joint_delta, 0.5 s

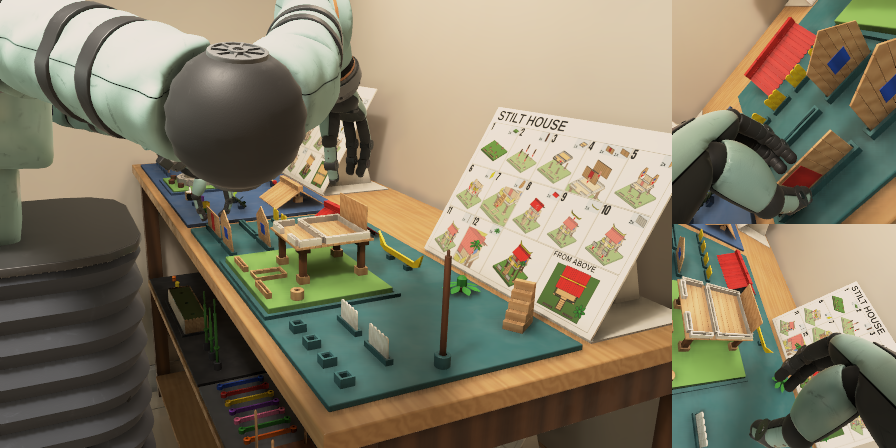R joints 41 70 -30 131 91 -83 51, 410 -191 228, 1 1 -100, 80 60 1, 40, tips 13 13 104, 18 66 105, 3 65 106. L joints 3 68 -29 132 42 -74 80, 355 299 52, 1 1 -100, -100 0 -1, 23, tips 12 -21 105, 18 -57 105, 3 -57 105. Torso joints 303. Base. Camera 77 -902 388, 40 87 -28, 91 -41 0

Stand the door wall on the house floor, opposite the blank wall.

R500500500500500500500501t500500500i500500500m500500500 L501502499500506506495487t500493499i500505500m500505500 B500500500
